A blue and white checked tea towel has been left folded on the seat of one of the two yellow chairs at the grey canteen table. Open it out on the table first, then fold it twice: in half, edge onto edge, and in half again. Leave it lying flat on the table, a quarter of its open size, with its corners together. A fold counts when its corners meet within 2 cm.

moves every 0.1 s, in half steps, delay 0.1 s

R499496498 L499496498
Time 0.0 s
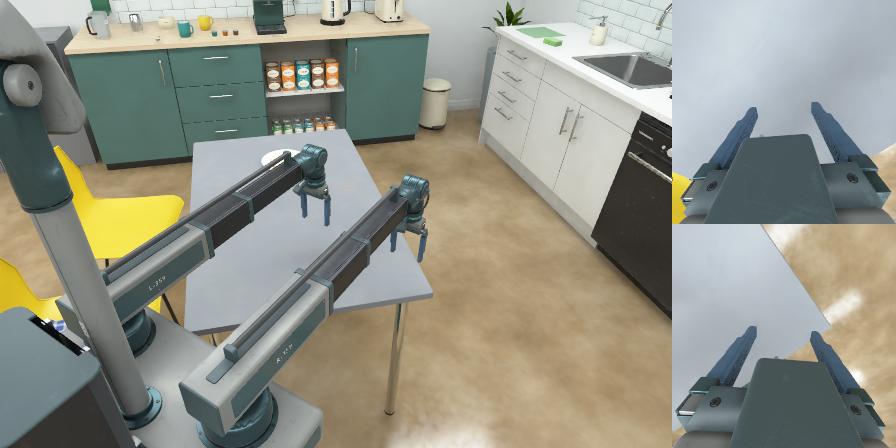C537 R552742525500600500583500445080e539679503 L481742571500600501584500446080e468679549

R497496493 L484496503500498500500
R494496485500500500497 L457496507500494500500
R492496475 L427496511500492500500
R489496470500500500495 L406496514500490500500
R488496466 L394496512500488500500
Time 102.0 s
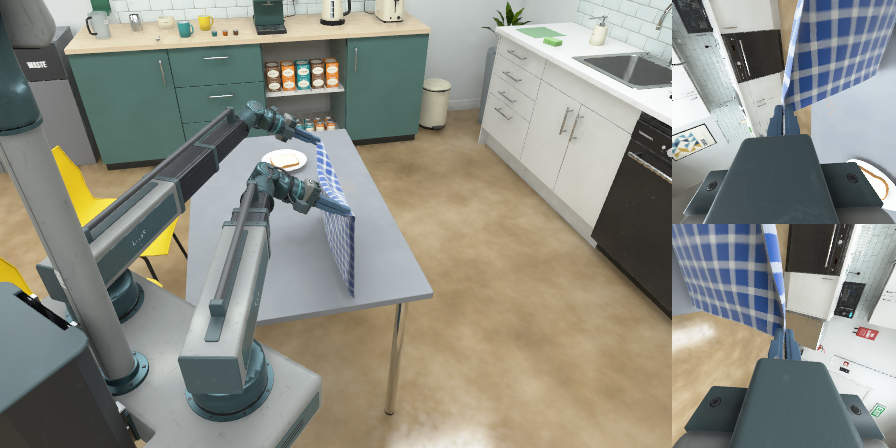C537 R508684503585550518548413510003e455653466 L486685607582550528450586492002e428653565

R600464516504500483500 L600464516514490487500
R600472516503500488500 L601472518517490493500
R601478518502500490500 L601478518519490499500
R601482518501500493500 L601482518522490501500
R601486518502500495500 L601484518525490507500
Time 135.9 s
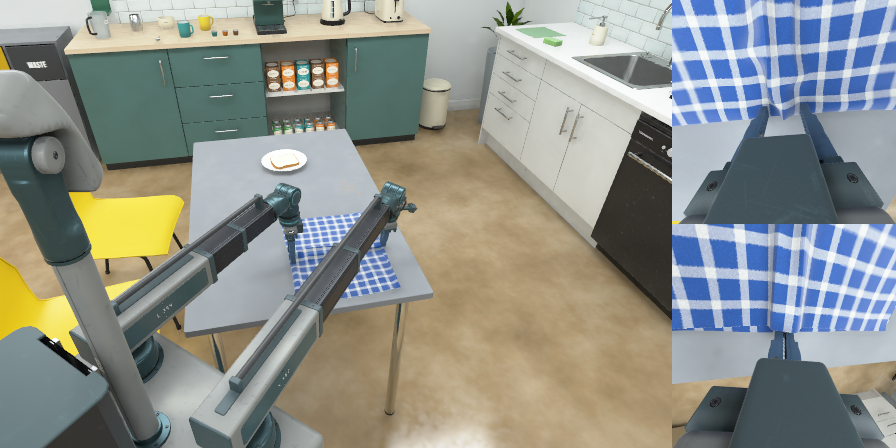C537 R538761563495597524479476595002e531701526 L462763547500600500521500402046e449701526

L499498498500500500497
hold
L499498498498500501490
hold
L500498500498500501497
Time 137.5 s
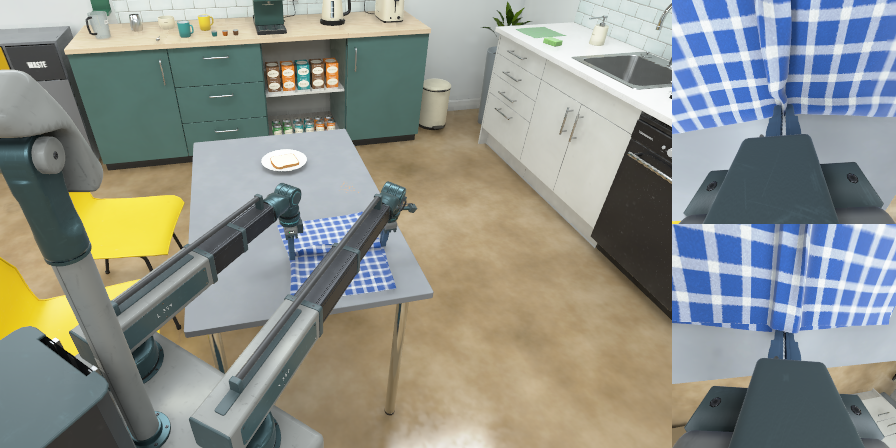C537 R538761563495597524479476595002e531701526 L462763547500600501521500402004e449701525

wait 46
R500496500 L498496501
R500488500e500488500 L498488501e501488502
R500472500e500474500 L498472501e501474502
R499454498e500460500 L499454498e501460502
R499442498e499454498 L498442496500500500500e500454500
R499434498e501454493 L499436498e501454502
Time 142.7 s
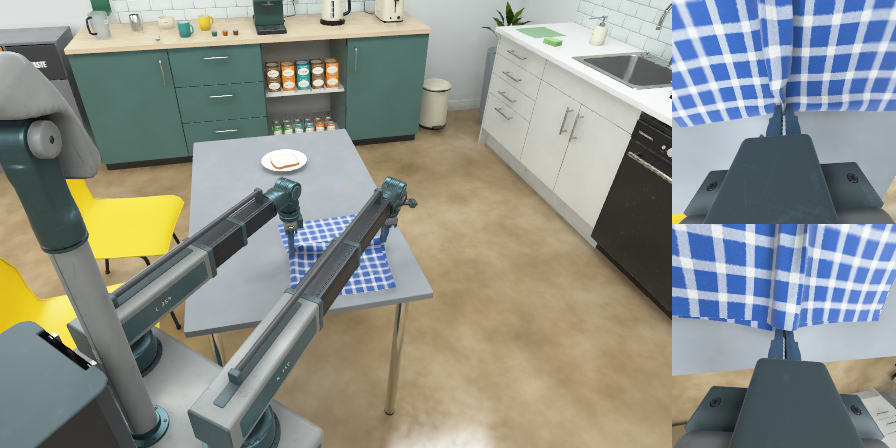C537 R538756563495597524479476595002e531696525 L462757548500600500521500402004e449696526

R499436498e501454493 L499436498e501454502
R499440498e500456500 L499438498e501456502
R499440498e501456502 L499438498e501456502
R499440498e500456500 L499438498e501456502
R499440498e500456500 L499440498e501456502
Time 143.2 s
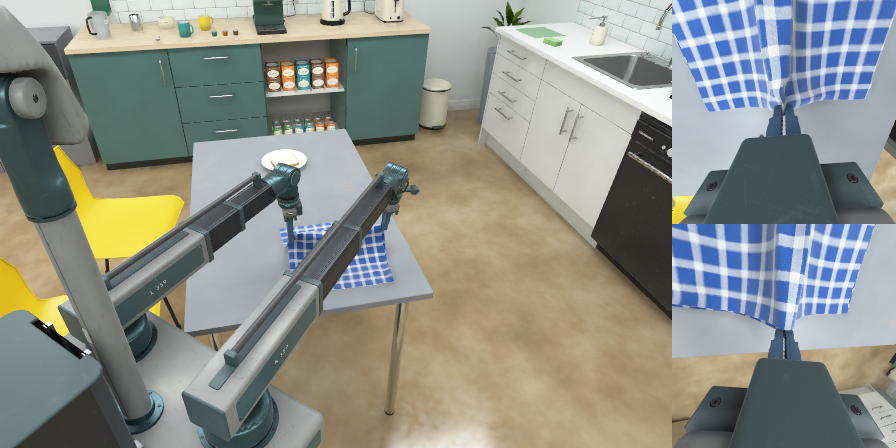C537 R538743563495597525479475595002e531683525 L462745547500600500521500402004e449683525

R500440500e501456502 L499440498e501456502
R500440500e500456500 L499438498e501456502
R499444498e501456502 L499442498e501456502
R499452498e499456507 L499452498e501456502
R499468498e499472507 L500468500e501472502
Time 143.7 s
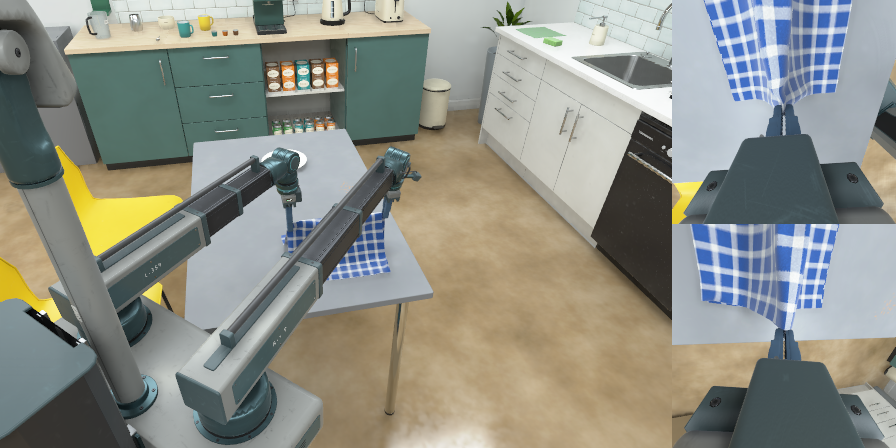C537 R538730563495597524479475595002e531671525 L462732547500600500521500402004e449671525

hold
hold
hold
hold
hold
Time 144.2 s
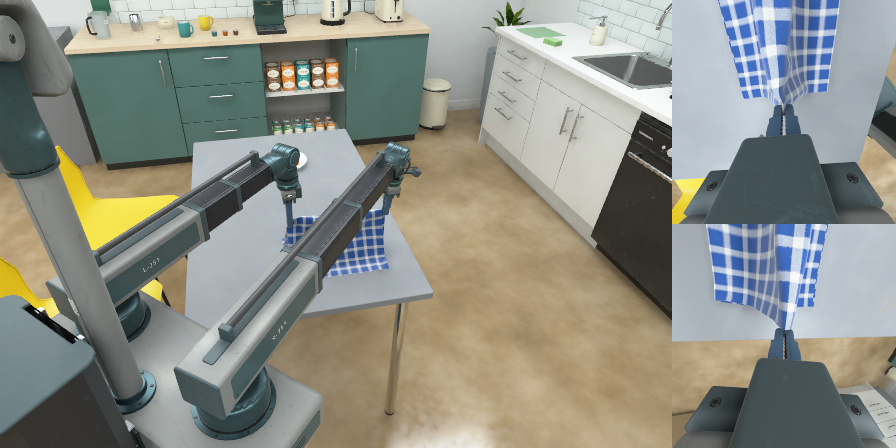C537 R538728563495597524479476595002e531667525 L462730548500600500521500402004e449667526

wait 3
R498494501504500500500 L498496501510500502500
R498490505509500501500 L497494503519500505500
R499488507514500503500 L497490503528500505500
R498484510517500504500 L497486508535500505500
R497482512519500503500 L497480512537500506500
R495480515520500502500 L495474515538500508500
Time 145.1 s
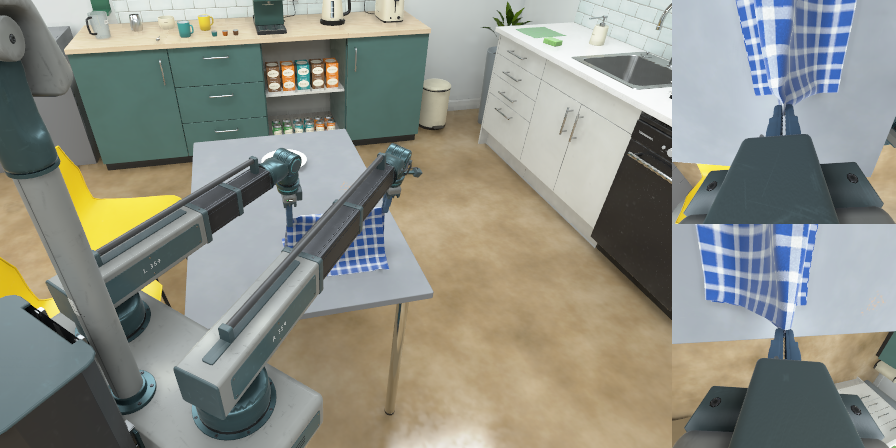C537 R538727565493595532480467592002e531667522 L461729549496598519521519404004e450667516

R495476519521500504500 L494468518538500508500
R494472522524500505500 L495462519538500508500
R494466526528500505500 L494458526536500509500
R494460531531500506500 L492454532536500509500
R492452538534500508500 L490450539535500507500
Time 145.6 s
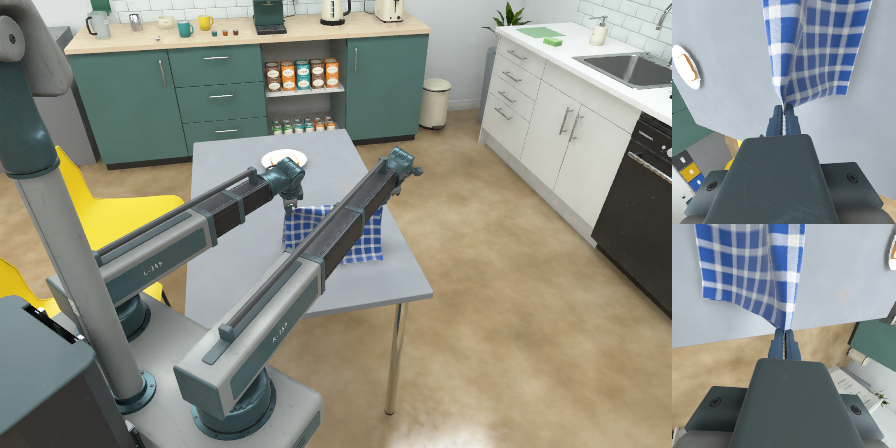C537 R537721571490586551482448584002e532667516 L460721555489586551518552416004e451667503

R490446543537500506500 L490446543535500507500
R489442550537500506500 L489444550535500507500
R487442557535500507500 L487444557533500506500
R487456557524500505500 L485458558524500505500
R488476549512500502500 L488478549
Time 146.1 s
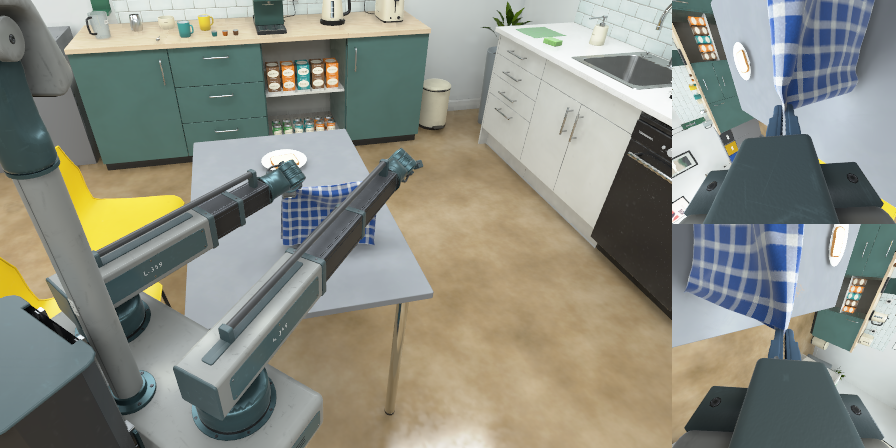C537 R534708583485565574486424564002e532667515 L457708567485565575514576437004e451667501

R494510522491498499500 L493512520490500498500
R501538491474500496500 L501540491474500494500
R506550467465500493500 L506552467465500493500
R508552451462500492500 L508550451462500492500
R511548439461500490500 L511546439462500492500
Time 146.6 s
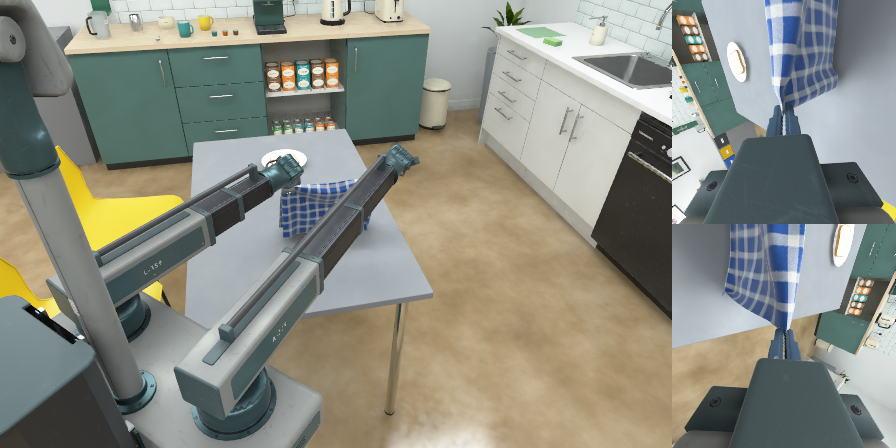C537 R533713587486573567484432571002e531667522 L457713571486573567515568428004e451667508

R512542432462500492500 L512542432462500492500
R514536425465500493500 L514536425465500493500
R517528421469500494500 L515528422469500494500
R513516434476500495500 L513516434476500495500
R508508451486500497500 L508508451486500497500
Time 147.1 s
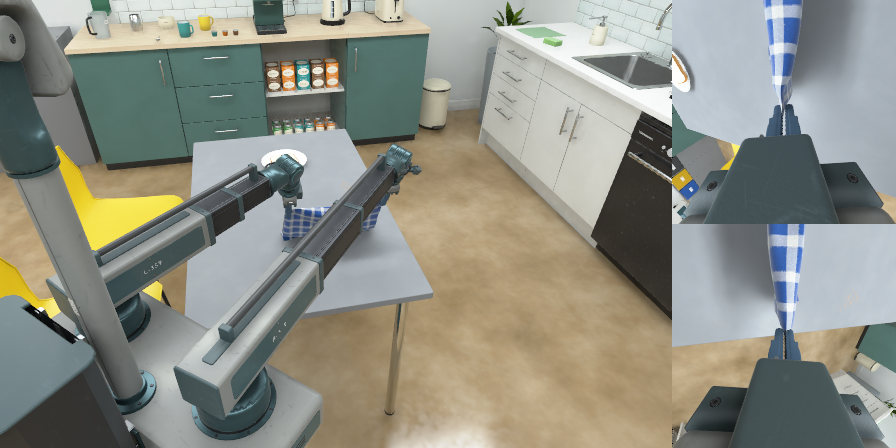C537 R537725569492591540480459589002e531667521 L460725553492591540519541411004e451667507

R504502474493500499500 L504502474493500499500
hold
hold
hold
R497496499
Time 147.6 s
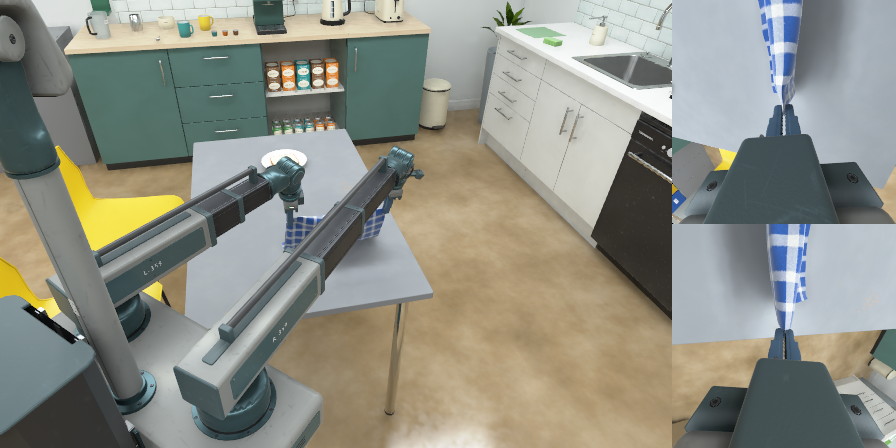C537 R539726563493594534480465592002e532667519 L462726547493594534519535408004e451667505

hold
R499496498499500498500 L499496498
hold
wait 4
R499498498 L499498498
R499506498e502510504 L499508498e501510502
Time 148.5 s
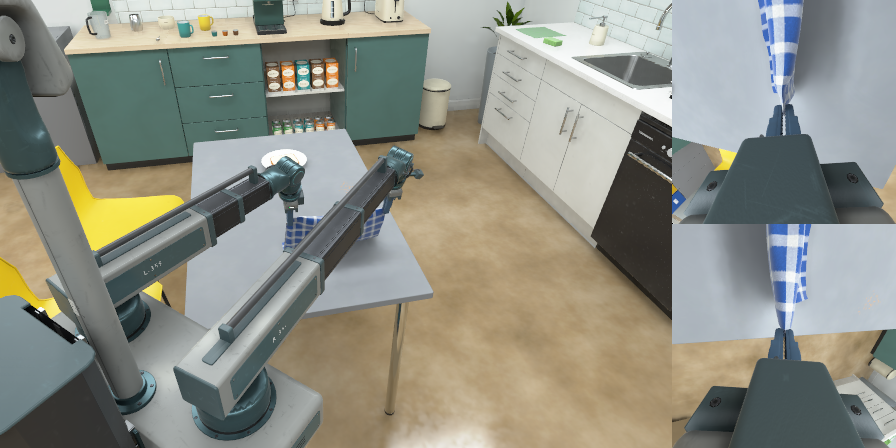C537 R538726563493594534480466592002e531667519 L462726547493594534519535408004e451667505

R499524498e502528504 L499524498e501528502
R500540500e502540506 L497540499e500540504
R500548500e502546506 L497548499e500546504
R497546499e502546504 L499546498e502546504
R499538498e502542499 L499538498e503542501
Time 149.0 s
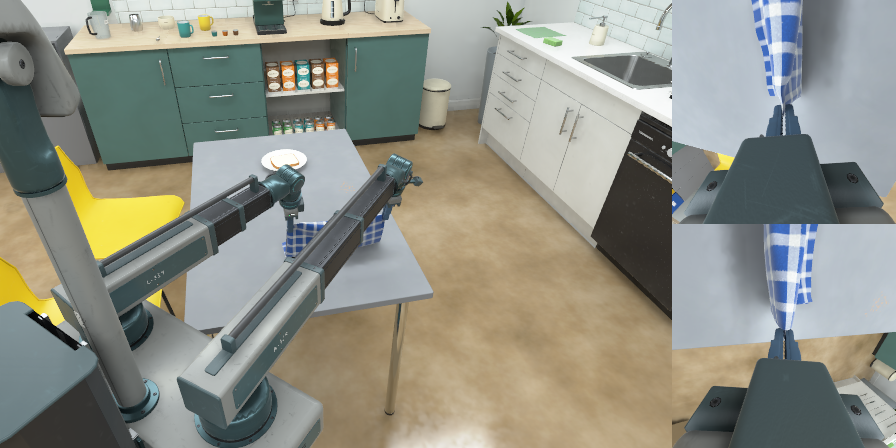C537 R539734563493594533479466592002e532675519 L462734547493594533519534408004e451675505

R499522498e502528499 L499522498e502528499
hold
L499496498
hold
hold
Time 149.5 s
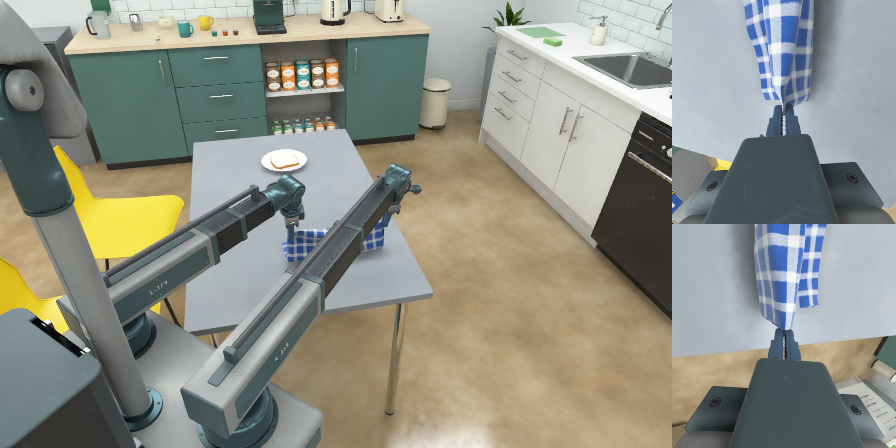C537 R538740563493594534480466592002e531681519 L462740547493594534519534408004e451681505

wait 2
R502496484 L502496484
R506496467 L506496467
R508496451 L508496453
R511496443 L509496444
R511496439 L511498439
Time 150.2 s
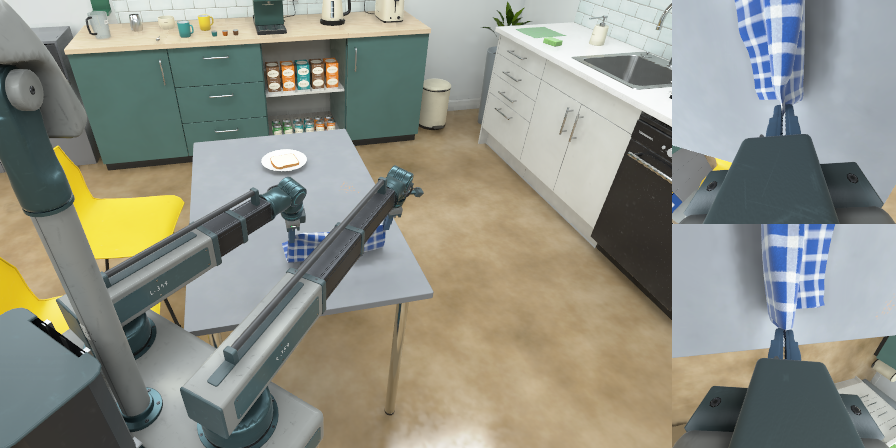C537 R539740557493594534479466592002e532681513 L463740541493594534519535408004e452681500

R510496441 L510498441
R508496453498500501500 L508498453
R507498465 L505498465
R503498481 L503498481
hold
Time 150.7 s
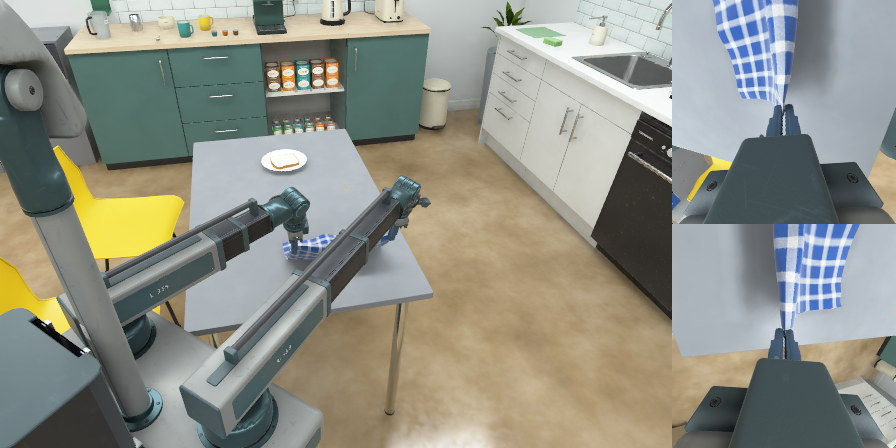C537 R542740544493594533480466592002e534681501 L466740528493594534519534408004e453681488

hold
hold
R499496498
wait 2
R499502498e500506500 L499504498e500506500
R499516498e500520500 L499518498e500520500
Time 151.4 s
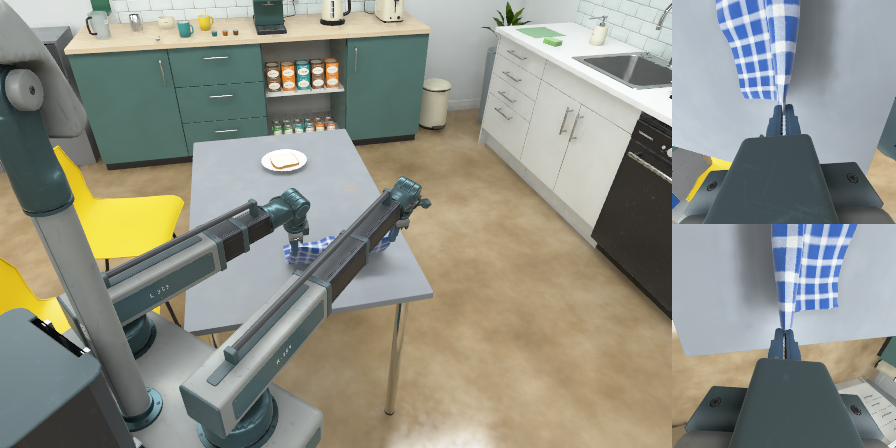C537 R542740543493594533480466592002e534681501 L466740527493594534519534408004e453681488

R500534500e501536502 L499536498e501536502
R500548500e500544504 L499548498e500544504
R499554498e499546507 L497554499e500546506
R499554498e498544505 L497554499e500544506
R499550498e499544503 L499550498e502544504
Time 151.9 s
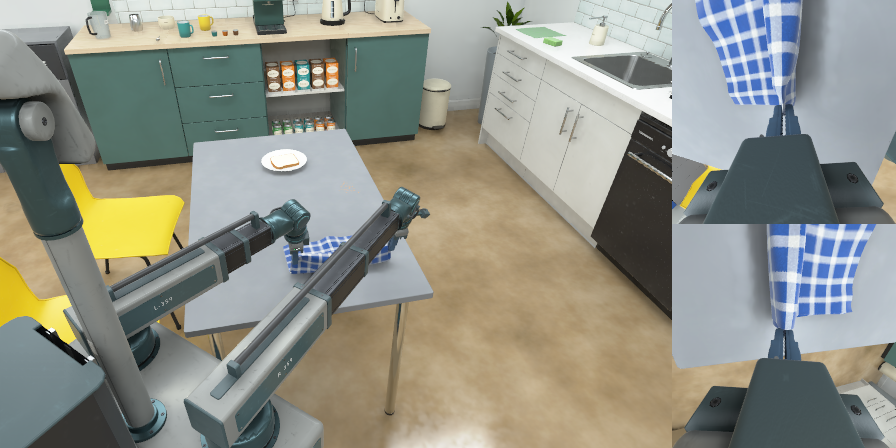C537 R543751543493595532480467592002e534690501 L466751527493594533519533408004e453690488

R497538499e500544494 L499540498e503544497
R499520498e500526494 Le503526497
hold
hold
L500496500
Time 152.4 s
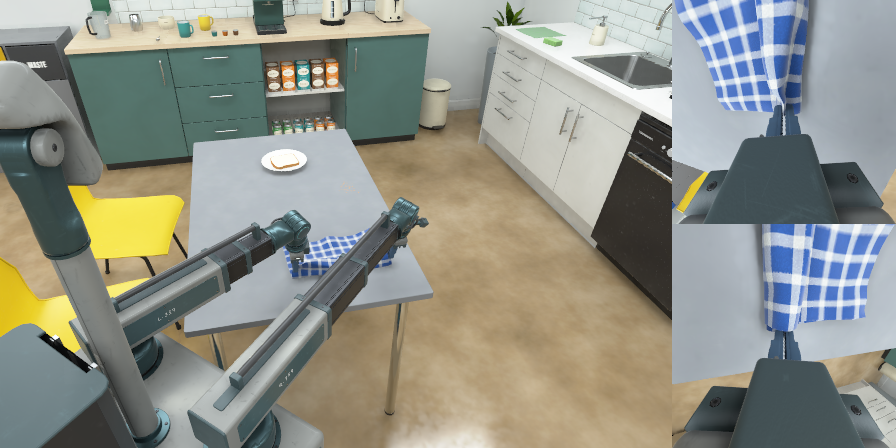C537 R543758543493594533480466592002e534698501 L466757527493594534519534408004e453698487

hold
hold
hold
R501496487 L500498485
R505496470 L505498470
R507496456 L507498456
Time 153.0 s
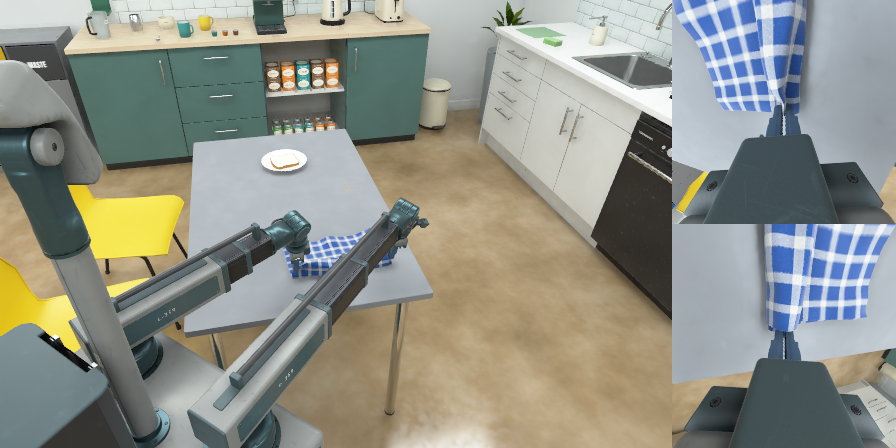C537 R543757541493594533480466592002e534698500 L466757525493594534519534408004e453698487

R509496450 L508498451
R507496456 L507498456
R504496468 L506498467
R502496484 L501498482
R500496494 L500498494
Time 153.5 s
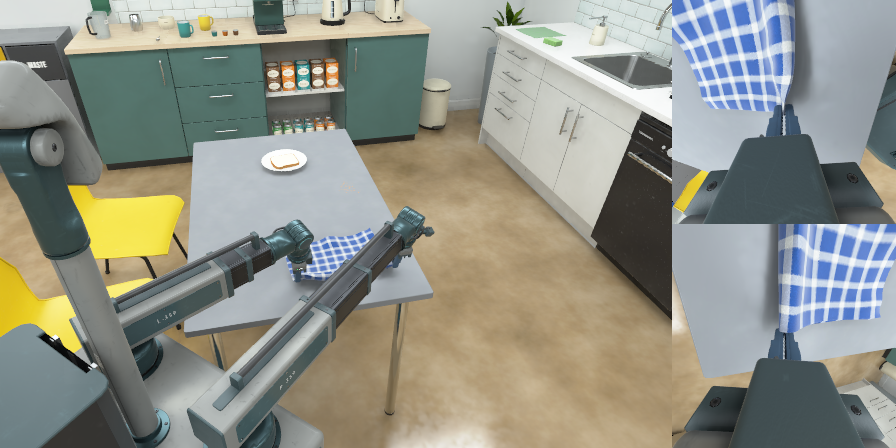C537 R545757531493594533480466592002e536698489 L468757515493594534519535408004e454698477

hold
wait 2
R498490505509500501500 L498490505510500502500
R497480512519500503500 L497482512519500505500
R496470521528500505500 L494472522528500505500
R494462531535500507500 L492462532533500506500
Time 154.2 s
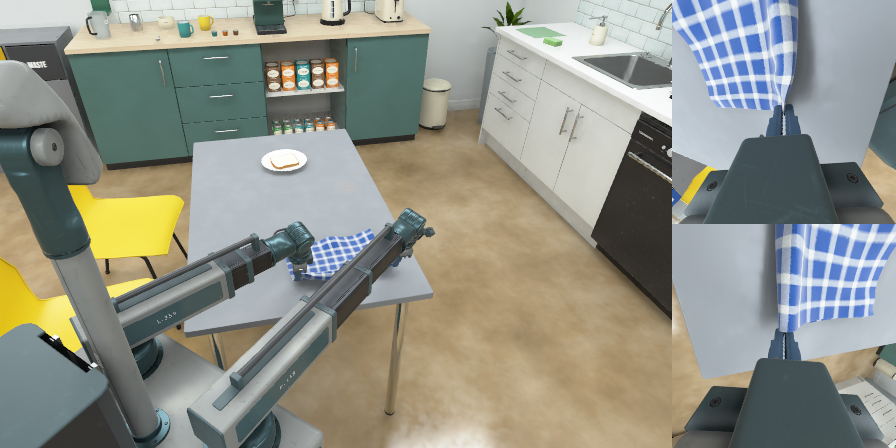C537 R545756532492592539480460589002e536698487 L468756516491591540519541411004e454698475

R490454539538500508500 L490456539537500506500
R491448545538500508500 L490450543538500508500
R489444552538500508500 L489444550538500508500
R487440557538500508500 L487440557538500508500
R483436563537500506500 L484436565538500508500
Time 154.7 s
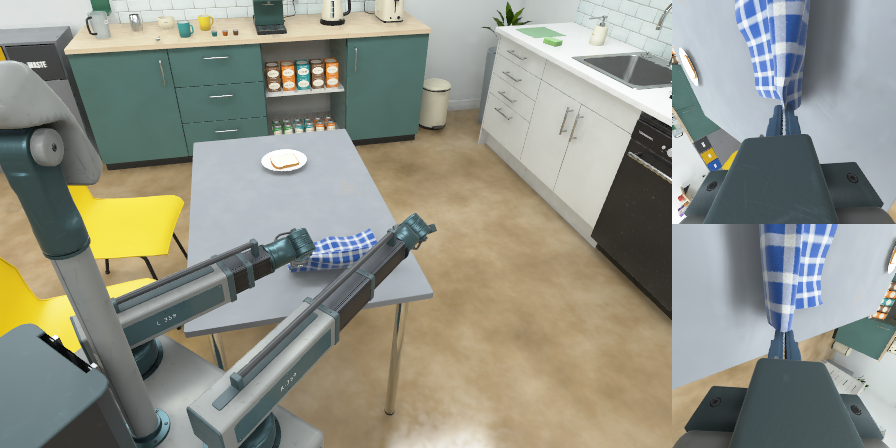C537 R543745543486574566484432572002e537698481 L466744527486573566515568428004e455698470

R483432568537500506500 L484434570537500506500
R485430572537500506500 L484432570535500507500
R486430571535500507500 L485432567535500507500
R486430569534500508500 L484432570534498508500
R484430570532500508500 L484432570531500506500
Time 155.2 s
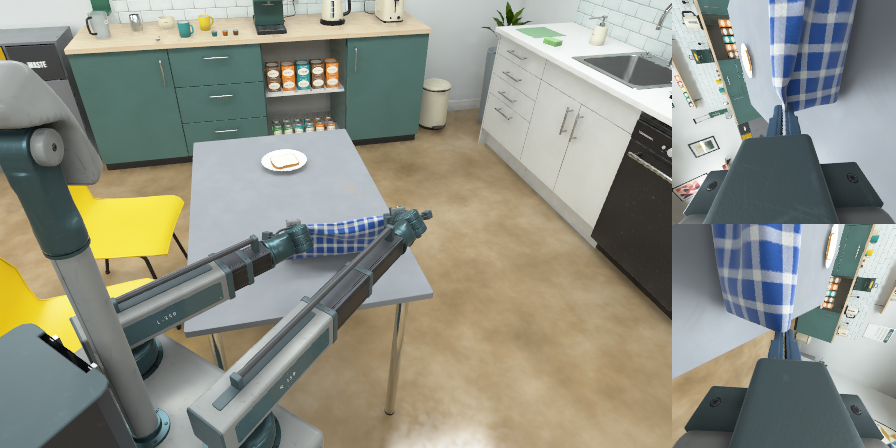C537 R539729561482548586489412546002e536698487 L462728545482547586510588454004e454698475

R484432570530502509500 L484434570531500506500
R484434570529502512500 L484436570530500505500
R484436570525504518500 L484436570528500505500
R484436570523504525500 L484436570528500505500
R484436570523504529500 L484438570528500505500
